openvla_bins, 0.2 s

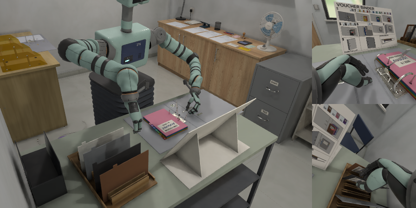R -79 91 939, -9 72 69, 29 68 -67, 14, tips 13 26 104, 17 53 105, 4 52 105. L 189 39 1394, -59 81 1, -60 -44 67, 13, tips 13 -26 105, 18 -52 105, 4 -53 105. Base. Camera 1601, 3 -85 -53

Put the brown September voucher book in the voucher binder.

118 150 99 114 107 107 44 128 128 128 128 128 128 128 128 128 128 128 128 128 128 128 44 128 128 128 128 128 128 128 128 128 128 128 128
